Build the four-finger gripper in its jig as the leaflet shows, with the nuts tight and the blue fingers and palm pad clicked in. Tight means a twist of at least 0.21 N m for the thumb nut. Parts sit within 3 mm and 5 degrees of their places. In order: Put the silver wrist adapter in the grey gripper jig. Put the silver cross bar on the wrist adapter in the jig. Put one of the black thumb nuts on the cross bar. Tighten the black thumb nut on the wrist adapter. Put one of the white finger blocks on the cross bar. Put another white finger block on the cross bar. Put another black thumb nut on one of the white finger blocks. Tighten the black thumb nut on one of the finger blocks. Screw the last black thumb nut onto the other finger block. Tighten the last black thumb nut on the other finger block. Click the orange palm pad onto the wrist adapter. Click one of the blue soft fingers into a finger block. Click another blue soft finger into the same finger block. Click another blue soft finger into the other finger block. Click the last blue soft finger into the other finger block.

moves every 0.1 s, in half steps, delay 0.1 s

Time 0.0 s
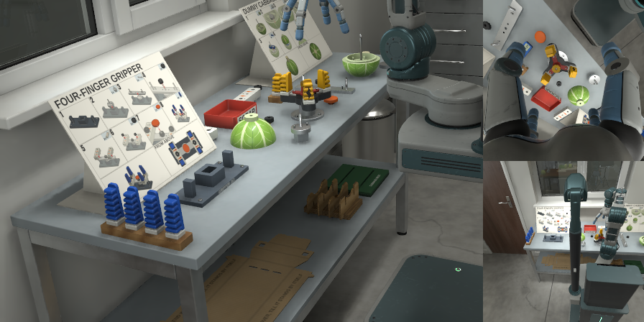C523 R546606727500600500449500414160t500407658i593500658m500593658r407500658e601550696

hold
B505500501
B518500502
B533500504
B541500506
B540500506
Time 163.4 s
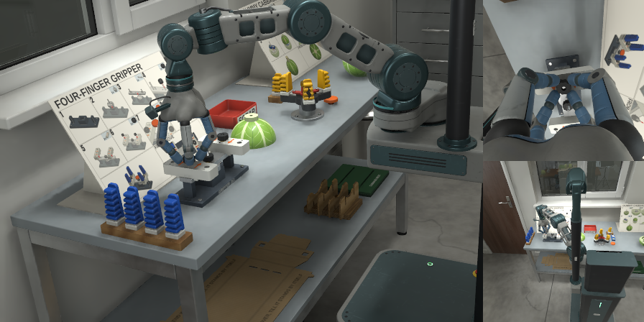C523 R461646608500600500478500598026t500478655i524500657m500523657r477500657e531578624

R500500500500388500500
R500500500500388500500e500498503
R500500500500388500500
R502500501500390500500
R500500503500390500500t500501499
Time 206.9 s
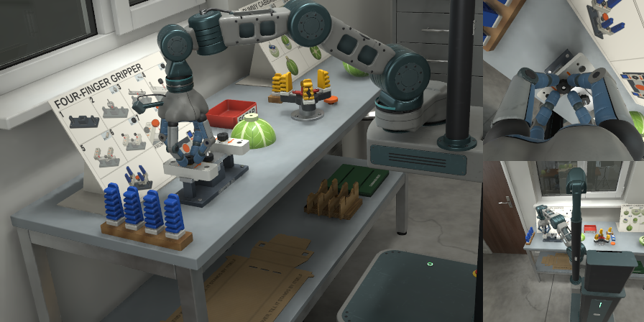C523 R461646608500600500537500593028t500477656i523500656m500524656r477500656e531579623

R500500500500394500500
R500500500500402500500t500501502i499500502m500497501r502500502e499498502
R500498500500438500500
Rt500502501i498500501m500497501r497500501
Rt500505500i495500500m500501500
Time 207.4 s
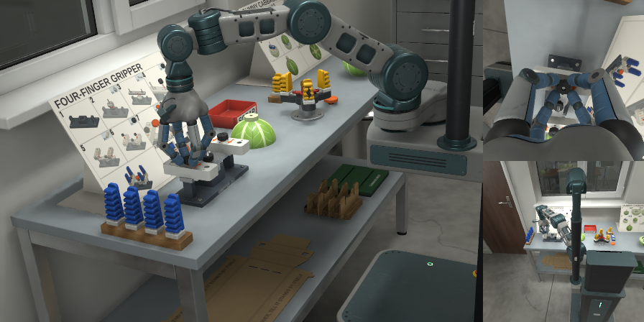C523 R461646608500600500454500589026t500477657i523500657m500523657r477500658e531578624

Rt500505500i499500500
R502500501500500500500t500505497i492500496m500490496r510500496
Rt500515491i475500485m500473486r528500486
Rt500524484i461500473m500460474r539500475
Rt500525484i461500472m500461473r538500475
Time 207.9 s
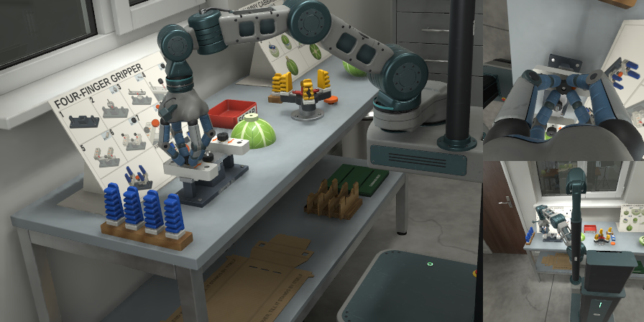C523 R461646607500600500453500588021t500481657i520500657m500521657r479500656e531578624

Rt500519489i468500480m500468480r530500482
Rt500518490i470500481m500469481r529500483
hold
Rm501469481
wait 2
R502500501
R500500503
hold
Rt500520488i466500477m501465477r533500479
Rt500523486i462500473m501462473r536500475
Rt500525484i459500469m501458469r539500471
R500500500500512500500m501459469
R500500500500536500500m502459469
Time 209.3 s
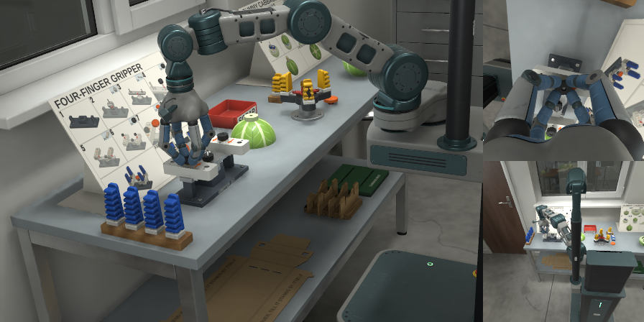C523 R461646608500600500453500588020t500482656i520500657m500521657r480500656e531578624

R500500500500552500500t500523486i462500472m502461472r537500474
R500500500498556499500t500518490i468500479m502467479r531500481
R500500500498542499500t500521488i464500475m502463475r534500477
R500500500500520500500t501524485i461500471m502460471r538500473
Rt501523486i462500472m502461472r537500474
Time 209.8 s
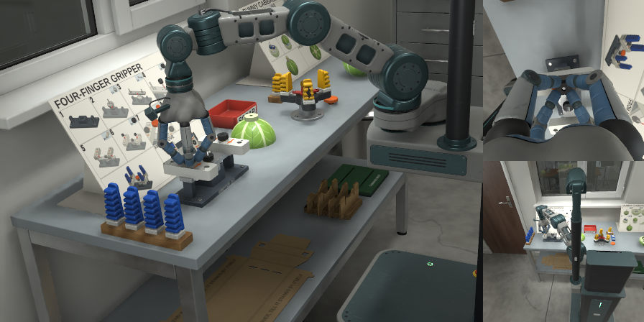C523 R461646608500600500490500600020t500482656i520500657m500521657r480500656e531579624

Rt501518491i469500480m502468480r530499482
Rt501517491i470500481m503469481r529499483
Rm503469481
Rm503469480
R500502500m503469480r529499482
Rm503468480r529499482
Rt501518490i468499479m503467479r531499481
Rt501521488i464499475m503463475r535499477
Rt501524485i461499471m503460471r538499473
R501502498500504500500t501525484i459499469m503458469r540499471
R501502498500524500500t501525485m503458469r540499471
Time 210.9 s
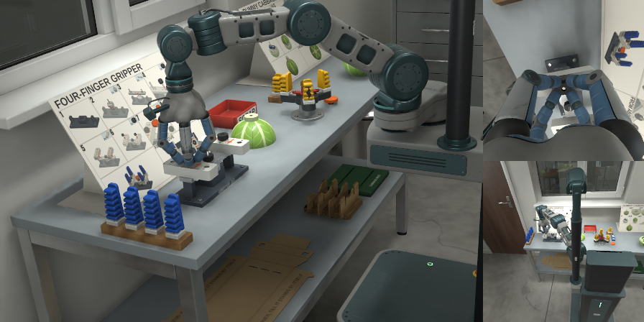C523 R461646608500600500493500600020t500482656i519500657m500521657r480500656e531579624

R500502500500544500500t501524485m503458469r539499471
R500502500499554502500t501524485m503458469r539499471
R500502500499554502500t501524485m503458469r539499471
R500502500498534499500t501524485m503458468r539499471
R500502500498514499500t501524485m503458468r539499471
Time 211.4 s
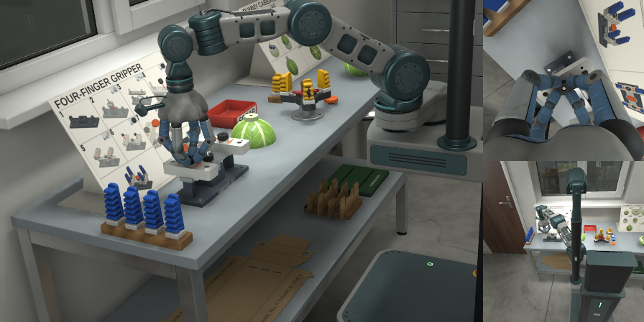C523 R461646608500600500532500595020t500482656i519500657m500521657r480500656e531579623

Rt501524485m503458468r539499471
Rt501524485i459499468m503458468r539499471
R500502500500502500500t501524485m503458468r539499471
R500502500500522500500t501524485m503458468r539499471e501510496
R500502500500544500500t501524485i459499468m503458468r539499471
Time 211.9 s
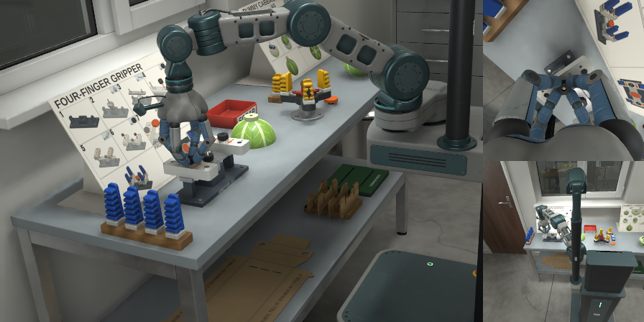C523 R461646608500600500535500594020t500482656i519500657m500521657r480500656e531579624

R500502500500554500500t501524485i459499468m503458468r539499471
R500502500500554500500t501524485i459499468m503458468
R500502500499534502500t501524485i459499468m504458468
Rt501524485i459499468m504458468
R501502498500502500500t501524485i459499468m504458468
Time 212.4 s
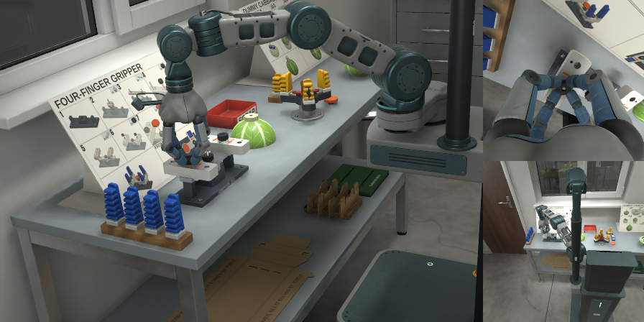C523 R461647608500600500569500572020t500482656i519500657m500521657r480500656e531580623

Rt501524485i459499468m504458468
Rt501524486i459499469m504458469r539499472
R500502500500504500500t501524485i459499468m504458468r539499472
R500502500500524500500t501524485i459499468m504458468r539499472
R500502500500542500500t501518490i467499478m503467478r531499481
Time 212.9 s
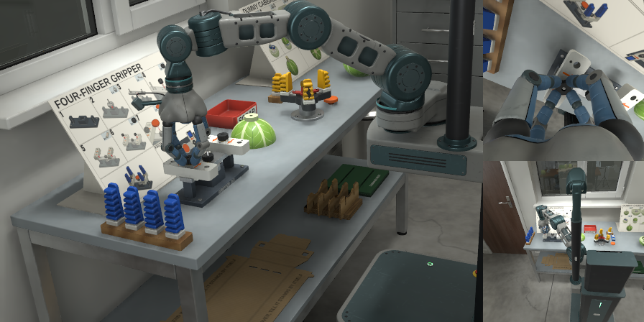C523 R460647608500600500570500571020t500482656i519500657m500521657r480500656e531581623

R500502500499532502500t500506497i488500494m501488494r511500495
Rt500499500i501500500m500501500r499500500
Rt500497500i503500500m500503500r497500500
R500502500t500496500i504500500m500504500r496500500
hold
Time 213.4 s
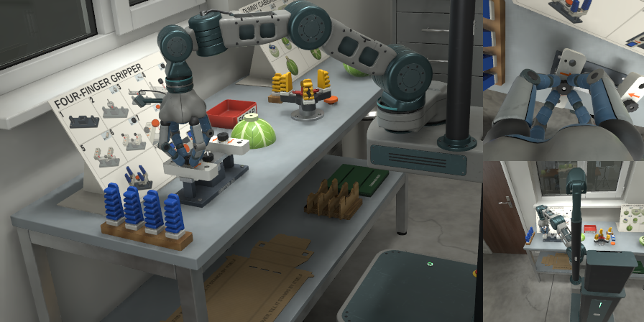C523 R460647608500600500583500556025t500479656i522500657m500523657r478500657e531581623

Rr499500500
Rt500498500i502500500r499500500
R500498500500494500500t500498501m500501500r499500500
R500498500500458500500t500497501r498500500
R502500501500418500500i501500500r498500501
R502500501500398500500
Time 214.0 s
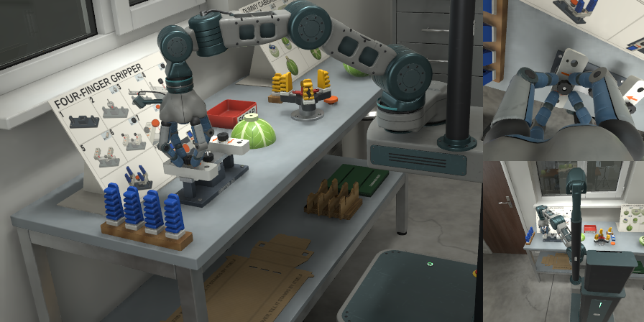C523 R461647607500600500580500560032t500475657i526500657m500526657r475500657e531580623

R503500500500394500500e500500500
R500500500500394500500
R500500500500394500500
R500500500500394500500
R502500501500402500500t500504500i496500500m500496500r505500500
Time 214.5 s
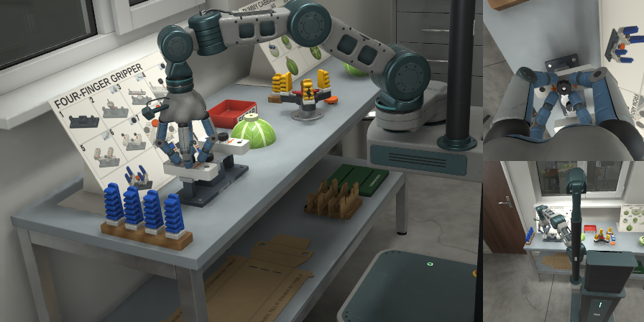C523 R461647608500600500499500600034t500473657i526500657m500526657r473500658e531579624

R502498501500438500500
R500500500500476500500t500504500i496500500m500496500r506500500
Rt500504500i496500500m500495500r506500500
R500500500t500504500i496500500m500501500r506500500
Rt500502500i501500500m500501499r500500499
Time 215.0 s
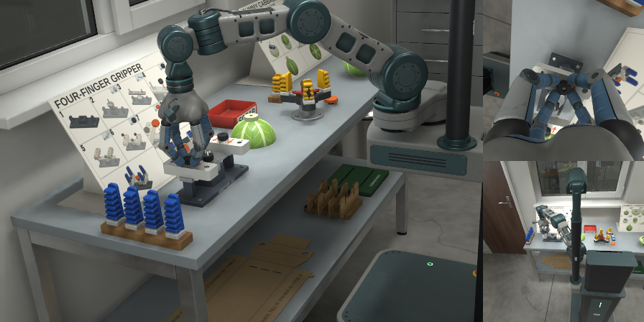C523 R461647608500600500444500583026t500478657i522500657m500523658r478500658e531578624

Rt500510495i484500492m500482491r518500491
Rt500520488i468500480m500466480r533500479
Rt500527482i459500469m500458470r543500467
Ri460500470m500459471r542500468
Rt500521487i466500477m500465478r536500475
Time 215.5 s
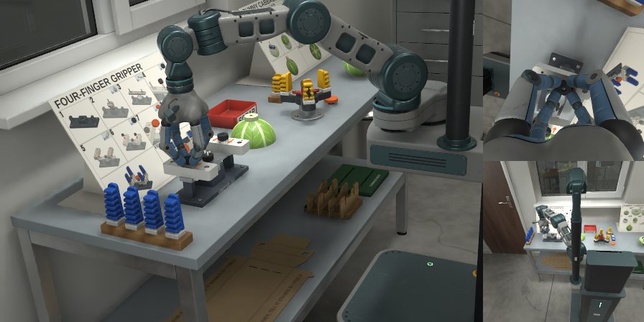C523 R461647608500600500444500583021t500481656i520500656m500521656r481500657e531578624

Rt500517490i471500482m500470482r531500480
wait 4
R500496500
hold
hold
hold
R500496500500524500500
R501496498500548500500
R501498498500556500500t500519489i469500480m500468481r533500478
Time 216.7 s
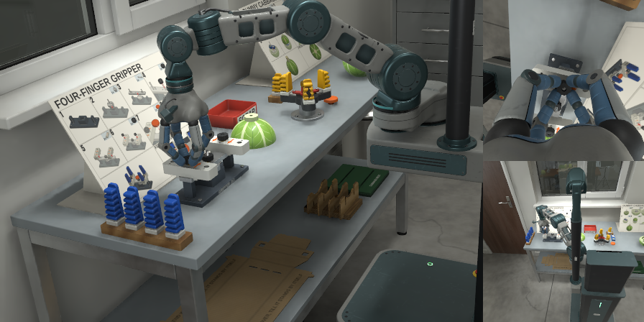C523 R461647608500600500454500589021t500481656i520500656m500521657r481500657e531578624

R500498500500552500500t500522487i465500476m500464477r537500474
R500496500500532500500t500524485i462500472m500461473r540500470
R500496500500512500500t500525484i460500470m500460471r541500468
hold
hold
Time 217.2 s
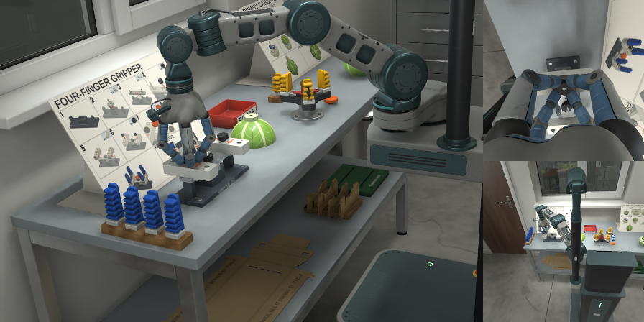C523 R461647607500600500483500599021t500481656i520500656m500521657r481500657e531578624

R500496500499522502500e501506498
R500496500499546502500
R500496500500556500500
R500496500500552500500
R500496500500532500500
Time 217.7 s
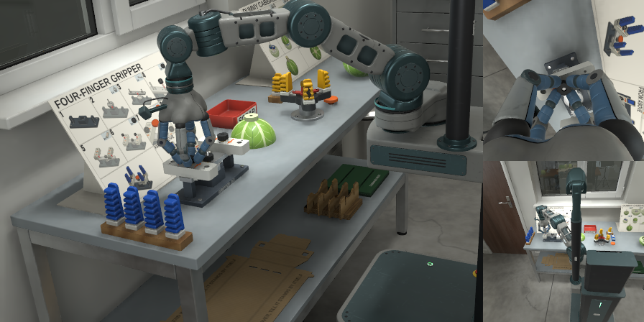C523 R461647607500600500510500599021t500481656i520500656m500521657r481500657e531579623

R500496500499512502500
R500498500
hold
R500496500500506500500
R500496500500540500500
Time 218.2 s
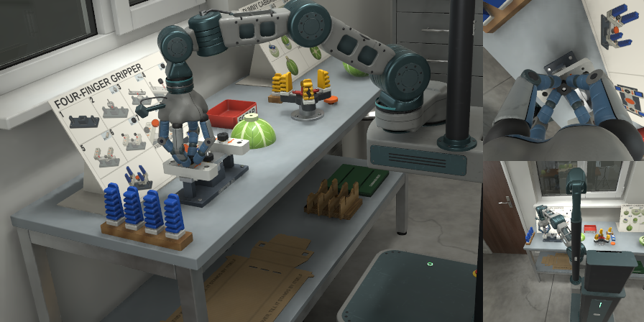C523 R461647607500600500525500597021t500481656i520500656m500521657r481500657e531579623

R500496500500576500500
R500496500500592500500t500522487i463499474m500463475r538499472
R500498500499590502500t500518490i469499480m500469481r532499479
R500498500499558502500t500506497i489500495m500489495r512500495
Rt500499500i501500500m500501500r499500500
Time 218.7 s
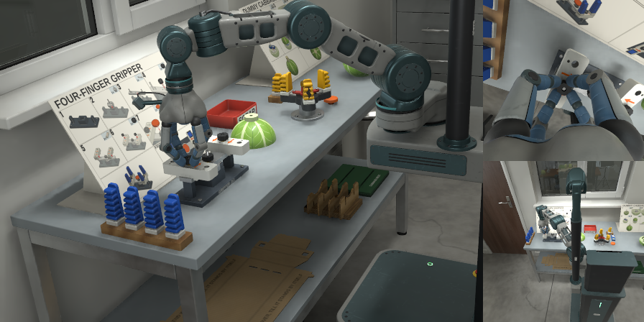C523 R461647608500600500577500564021t500481656i520500656m500521657r481500657e531580623

Rt500497500i503500500m500503500r497500500
R502498501500500500500t500496500i505500500m500505500r495500500
R502498501t500493500i506500500m500506500r492500499
Rt500494501m500504500
Rr496500500
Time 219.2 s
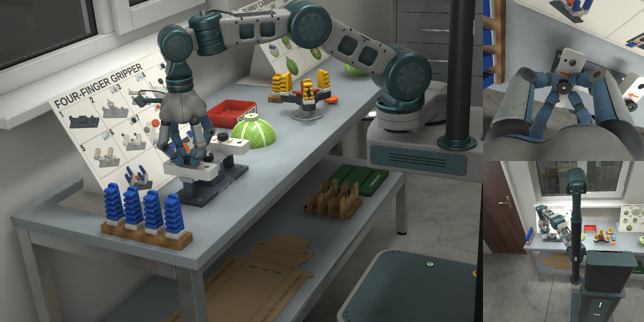C523 R461646607500600500582500557035t500474656i526500657m500528657r474500657e531580623

R500500500500492500500
R500500500500456500500e498504499
R500500500500416500500i501500500
R502500501500396500500
R500500503500392500500
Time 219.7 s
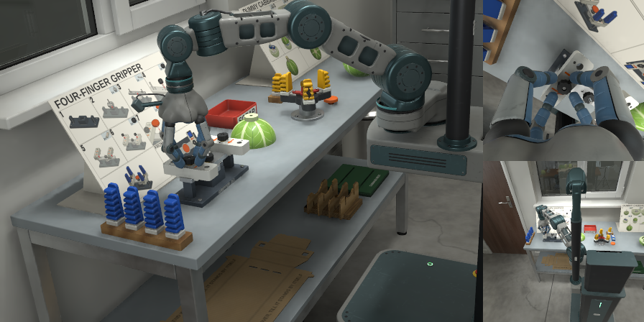C523 R461646607500600500552500585038t500472657i529500657m500529657r471500657e531580623

R502500501500392500500e499498502
R502498501500392500500
R502498501500392500500
R499500502500392500500
R500500500500392500500
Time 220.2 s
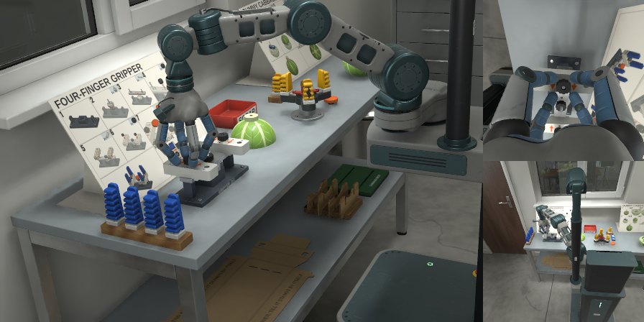C523 R461646608500600500465500594038t500472657i529500657m500529657r471500657e531578624

R501500498500392500500
R500500500500392500500
R500500500500392500500e499498502
R500500500502392501500
R501500498502392501500
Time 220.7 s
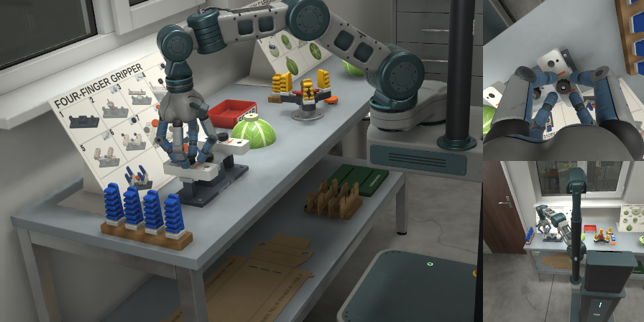C523 R461647608500600500401500511038t500472657i529500657m500529657r471500657e531576625

R500500500501392498500
R500498503501392498500
R500498500500392500500e500496503
R500500500500392500500
R500500500500392500500
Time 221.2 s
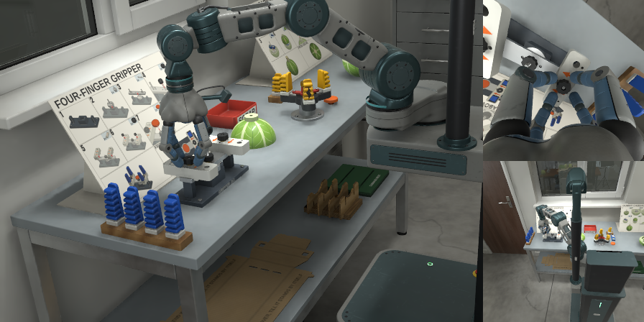C523 R461646608500600500437500422038t500472657i529500657m500529657r471500657e530574626

R500500503500400500500t500504500i496500500m500496500r505500500
R502498501500438500500
R500500500500478500500t500504500i496500500m500496500r505500500
R501500498500496500500t500504500i496500500m500496500r505500500
R500500500t500504500i496500500m500496500r505500500
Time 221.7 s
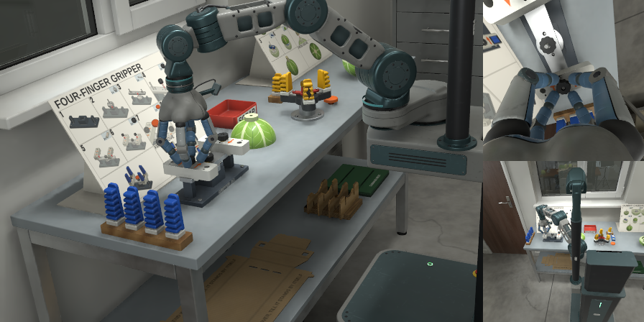C523 R461647608500600500491500400029t500476657i525500657m500525657r476500657e530573627

Rt500504500i496500500m500496500r505500500
Rt500499500i496500500m500496500r500500499
Rt500501500i499500500m500499500r503500499
Rt500512494i483500491m500483491r519500490
Rt500521489i471500482m500471482r532500481
Rt500520488i470500481m500470481r533500480
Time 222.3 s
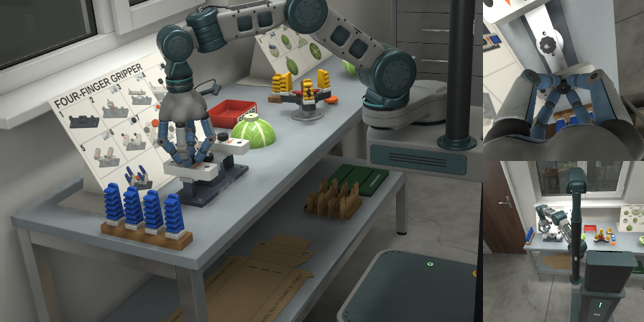C523 R461647608500600500491500400021t500480657i521500657m500520657r479500657e530573627

Rt500519489m500471482
Rr531500481
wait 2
R500498500500522500500
R500498500500542500500
R500498500500552500500
R500498500500552500500t500521488i467500478m500468478r535500477e504508493
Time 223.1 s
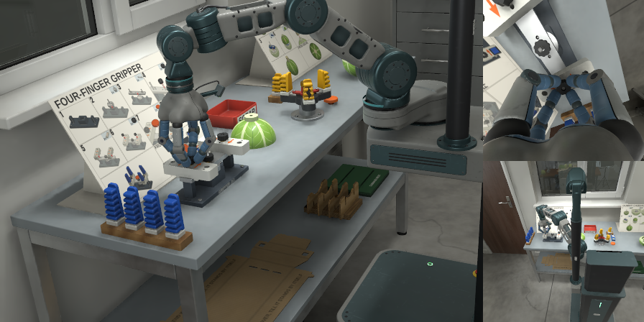C523 R461647608500600500471500404020t500480656i520500657m500520656r480500657e530573627

R500498500500552500500t500524486i464500475m500464475r538500473
R501498498500552500500t500526484i460500471m500461471r542500469
R500498500500550500500
R500498500500550500500
R500498500500552500500
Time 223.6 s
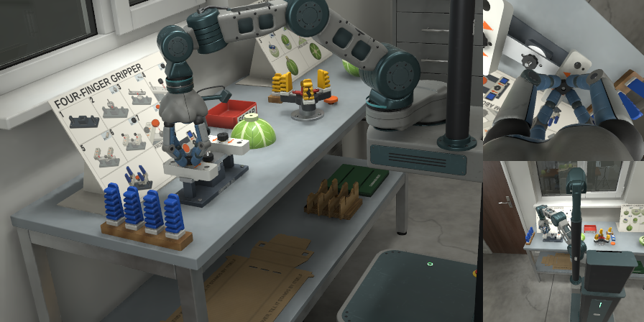C523 R461647608500600500433500425020t500481656i520500656m500519656r480500657e530574626

R500498500500548500500
R500498500500530500500
hold
Rt500522488i466500477m500467478r536500476
Rt500518490i471499482m500472482r531499481
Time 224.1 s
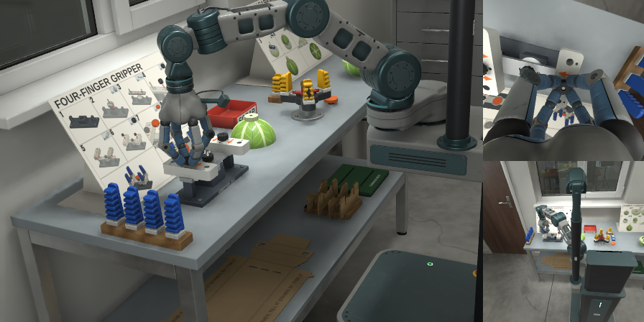C523 R461647608500600500413500451020t500481656i520500656m500519656r480500657e530575626

R500498500500502500500
R500498500500518500500
R500498500500536500500
R500498500500546500500
R500498500500548500500t500520489i469499480m500470481r533499479
R500498500500548500500t500523487i465499476m500466477r537499475e503506497
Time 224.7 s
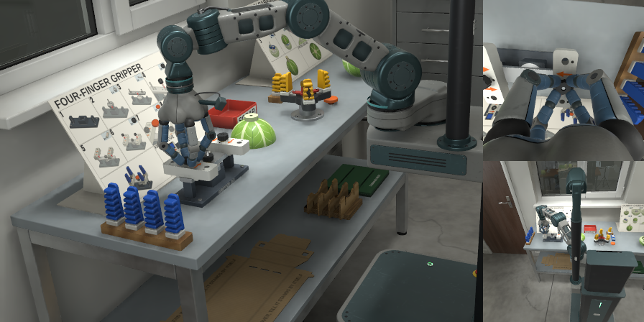C523 R461647608500600501404500471020t500480656i520500657m500520656r480500657e530575625

R500498500499544502500t500522488i466499477m500467478r536499476
R500498500499526502500t500522487i465499476m500466477r537499475
Rt500522488i466499477m500467478r536499476
R500498500500502500500t500518490i471499482m499472482r531499481
Rt500520489i469499480m499470480r533499479
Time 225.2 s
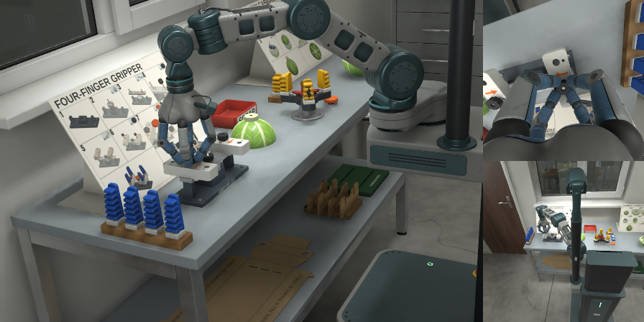C523 R461647608500600500400500500020t500481656i520500656m500519656r480500657e531576625

Rt500519490i470499481m499471482r532499480
R500498500500502500500t500521488i467499478m499468479r535499477
R500498500498518499500t500524486i463499474m499464475r538499473
R500498500498536499500t500523487i464499475m499465476r537499474
R500498500500546500500t500520489i468499479m499469480r534499478
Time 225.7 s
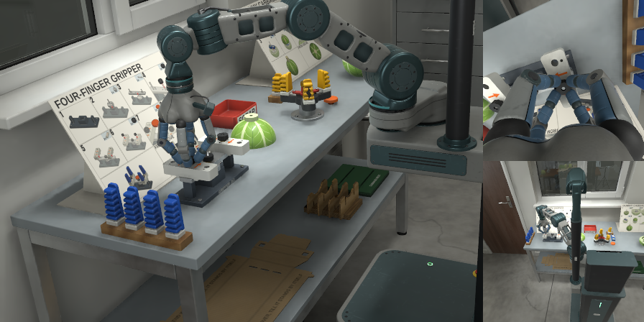C523 R461647608500600500400500506020t500481656i520500656m500519656r480500657e531576625

R500498500500548500500t500518490i471499481m499472482r531499480
R500498500500548500500t500520489i469499480m499470480r533499479e504508495
R500498500500544500500t500519490i470499481m499471482r532499480
R501498498500526500500t500518490i471499481m499471482r531499480
Rt500521488i467499478m499468478r535499477
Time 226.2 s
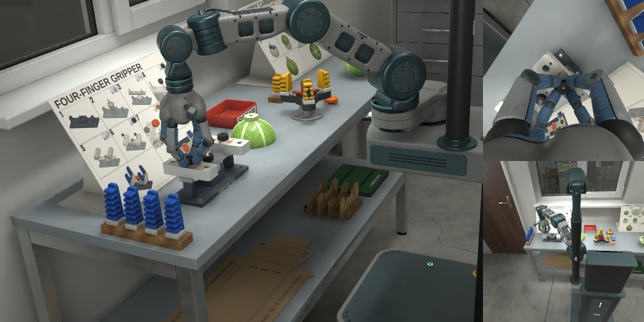C523 R461647608500600500413500549020t500480656i520500656m500520656r480500657e531577624

R501498498500502500500t500524486i463499474m499464475r538499473
Rt500526484i460499470m499461471r542499469
Ri460499470m499461471r542499469
R500498500499504502500i460499470m499461471r541499469
R500498500499520502500i460499470m499461471r541499469
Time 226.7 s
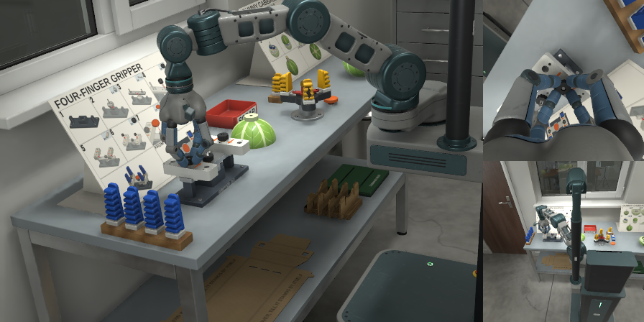C523 R461647608500600500414500551020t500481656i520500656m500519656r480500657e531577624

R500498500500536500500
R500498500500546500500
R500498500500548500500
R500498500500548500500
R501498498500544500500
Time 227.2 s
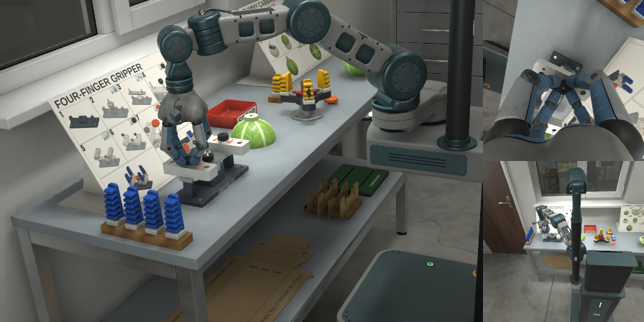C523 R461647608500600501437500577020t500481656i520500656m500519656r480500657e531578624

R501498498499528502500
hold
Ri461499470m499461470r541499469
R501498498498502499500
hold
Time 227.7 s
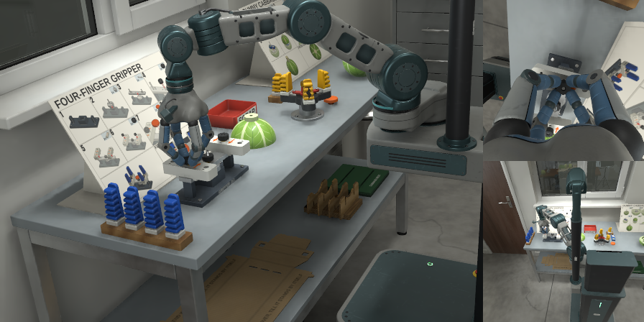C523 R461647608500600500450500587020t500481656i520500656m500520656r480500657e531578624

hold
R501498498500516500500i461499470m499461470r541499469
R501498498500532500500i461499470m499461470r541499469
R501498498500538500500i461499470m499461470r541499469
R503498500500536500500i461499470m499461470r541499469e504508495
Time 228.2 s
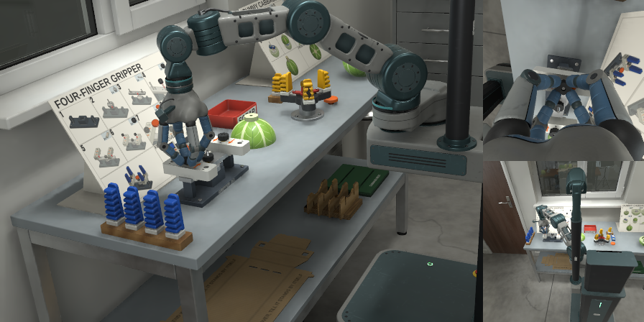C523 R461647608500600500463500593020t500481656i520500656m500520656r480500657e531578624

R503498500500524500500i461499470m499461470r541499469
Ri461499470m499461470r541499469
Ri461499470m499460470r541499469
Ri461499470m499460470r541499469
Ri461499471m499460470r541499470
R501498498500492500500i461499471m499460470r541499470
R501498498500480500500t500520489i469499480m499468479r533499479
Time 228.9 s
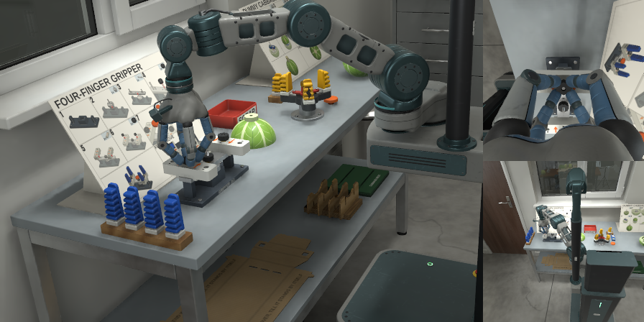C523 R461647608500600500475500597020t500481656i520500656m500520656r480500657e531579623

R501496498500484500500t500507497i489500495m500488495r512500495
Rt500499500i501500500m500501500r499500500
Rt500497500i503500500m500503500r497500500
Rt500495499i504500499m500504499r496500499
R502500501t500493500i506500499m500506499r493500499
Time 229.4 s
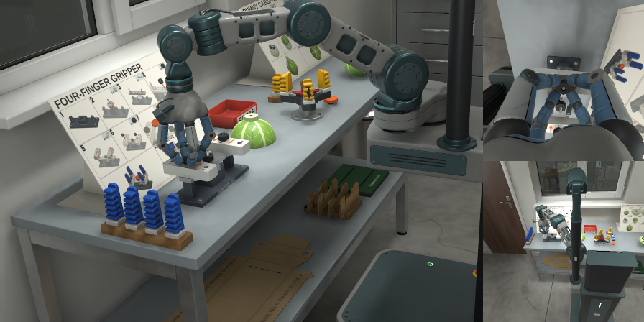C523 R461646608500600500466500594025t500479656i522500657m500523657r477500658e531579623

Rt500494501i505500501m500506500
Ri504500501m500504500r496500500
Rm500501501
Rt500499501
hold
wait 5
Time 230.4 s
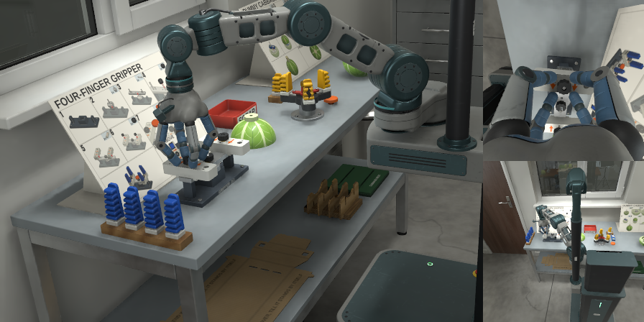C523 R461646608500600500466500594039t500471658i529500657m500529658r471500657e531579623

hold
R503484503
R506468508500498500500t500494500i506500500m500506500r494500500
R516460524500492500500i507500500m500507500
R530462545500486500500
R542462564500482500500
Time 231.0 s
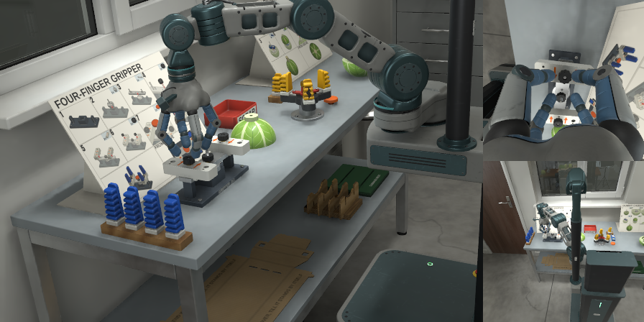C523 R463640611500600500462500592049t500466658i534500657m500534658r466500657e533576625

R552462577500478500500
R558468585501476498500
R561470588501476498500e561462524
R561474588501474498500
R563476589501474498500
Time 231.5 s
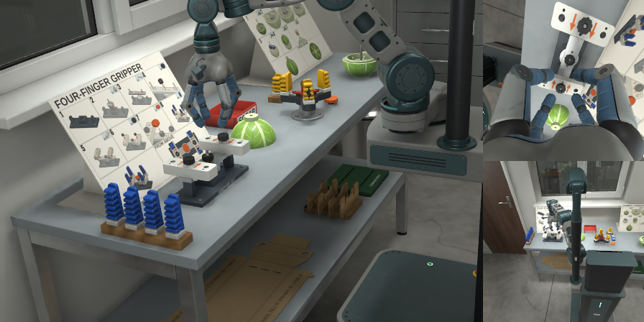C523 R477631633499600500443500582052t500465658i536500657m500535658r465500657e548563632

R560478592501474498500
R560480592503474500500
R561482594503474500500
R563484592501474498500
R561484594501474498500
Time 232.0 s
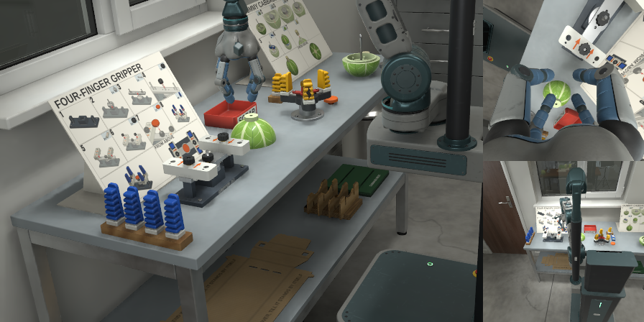C523 R494626657498600500425498566052t500465658i536500657m500535658r465500657e564555639

R560486592501474498500
R563488592501474498500
R561490594501474498500
R561490594503474500500
R561492594503474500500
